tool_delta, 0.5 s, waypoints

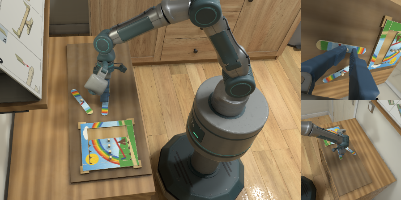R -74 1103 861, 1 94 -34, 1 -34 -94, 14. Camera 1143, 8 78 62, 99 -10 0

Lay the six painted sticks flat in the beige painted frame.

R501494510500500501500
